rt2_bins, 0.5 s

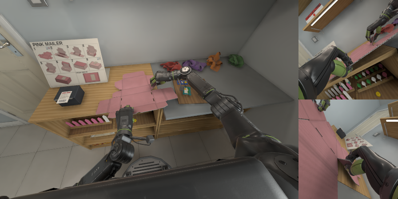R 603 -113 51, 30 49 -82, -1 86 51, 0, tips 16 42 122, 24 56 125, 6 54 123, -10 43 56, -22 41 51. L 385 47 74, 65 -6 -76, -76 -2 -65, 0, tips 15 -36 123, 24 -51 124, 7 -51 124, -10 -43 56, -22 -42 51. Base. Head -8 52. Camera 96 -12 541, 61 -9 -79, -14 -99 0

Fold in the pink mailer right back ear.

0 128 137 119 84 137 131 255 128 128 128 128 128 128 128 128 128 128 128 128 128 128 128 140 128 116 127 199 128 255 128 128 128 128 128 128 128 127 129 128 128 128 128 128 128 128 128 128 128 128
